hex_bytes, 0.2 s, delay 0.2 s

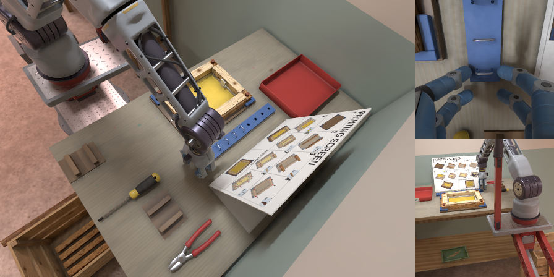R 28 653 217, 0 100 1, 65 1 -76, 33, tips 18 -24 147, 18 24 146, -18 24 147, -18 -24 147. Base. Camera 1505, 9 90 43, 100 -10 0

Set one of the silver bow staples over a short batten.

800800800800800800CF78008328008007E47FF8007D17FF8008227FF800800800
